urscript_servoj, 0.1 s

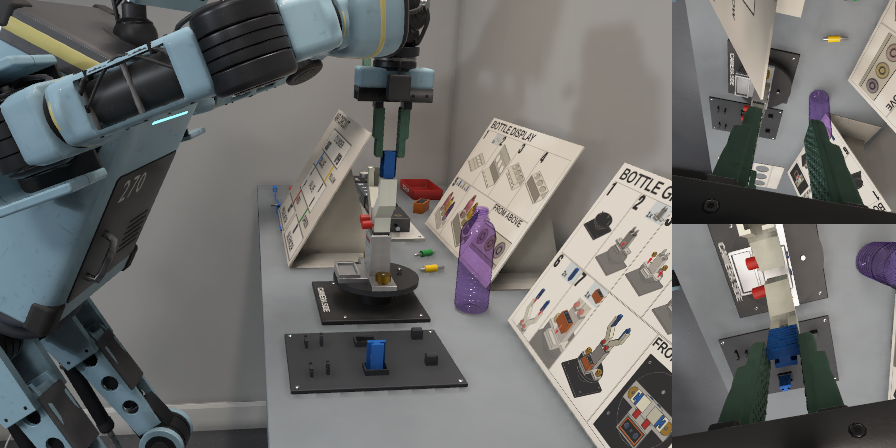R joints 137 18 -91 79 110 -99 140, 527 -70 271, -1 2 -100, 98 21 0, 23. L joints 133 45 -69 89 114 -103 -24, 501 212 364, 7 -37 -93, 98 19 0, 33. Torso joints 416. Base. Camera 527 -1025 425, -8 96 -28, 100 9 3
servoj([2.3938, 0.3159, -1.5829, 1.3783, 1.9183, -1.7271, 2.4515]) # right
rq_move(202) # right
servoj([2.3180, 0.7820, -1.2030, 1.5545, 1.9955, -1.7985, -0.4241]) # left
rq_move(177) # left
set_torso([0.416])
set_base([0.000, 0.000, 0.0000])

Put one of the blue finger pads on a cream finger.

servoj([2.3839, 0.3137, -1.5867, 1.3779, 1.9159, -1.7249, 2.4507]) # right
rq_move(255) # right
servoj([2.3177, 0.7810, -1.2033, 1.5523, 1.9950, -1.7986, -0.4255]) # left
set_base([0.000, 0.000, 0.0005])
